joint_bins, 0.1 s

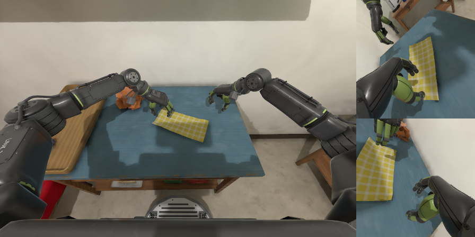R joints 61 47 -61 92 73 -60 -4, 556 -194 863, 0 0 -100, 75 67 0, 56, tips 15 11 124, 24 82 125, 6 82 125, -10 40 66, -21 39 59. L joints 75 32 -83 74 108 -62 -57, 527 84 832, 0 0 -100, 0 100 0, 52, tips 15 -14 124, 23 -81 126, 7 -80 126, -10 -40 66, -21 -39 59. Torso joints 370. Base. Head 0 51. Camera 99 -1 1332, 62 0 -78, 0 -100 0

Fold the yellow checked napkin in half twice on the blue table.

129 123 127 123 132 128 118 150 128 128 128 128 128 128 128 128 128 128 128 128 128 128 128 128 126 128 128 129 125 123 138 128 128 128 128 128 128 128 128 128 128 128 128 128 128 128 128 128 128 128 128 128
